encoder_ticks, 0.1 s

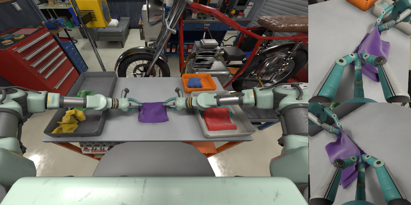R joints 82 45 -121 106 139 1 69, 507 -73 943, 33 78 -54, 48 -63 -61, 1, tips 0 -9 148, 8 5 149, 0 6 146. L joints 80 49 -119 107 128 -2 80, 503 96 943, 34 -77 -54, -47 -63 61, 0, tips 0 9 148, 5 -5 148, -3 -7 148. Torso joints 460. Base. Head 0 52. Camera 102 0 1488, 61 0 -79, 0 -100 0
2980,2560,675,3251,3630,2056,2838,1,0,-9,148,8,5,149,0,6,146,2962,2604,699,3262,3500,2031,2959,0,0,9,148,5,-5,148,-3,-7,148,460,0,0,2048,2048,2639

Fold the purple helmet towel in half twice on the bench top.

2980,2559,676,3248,3633,2051,2841,12,0,10,137,-14,-8,133,14,-8,133,2970,2600,688,3260,3502,2035,2962,13,0,-9,138,-14,8,134,15,9,132,460,0,0,2048,2047,2639
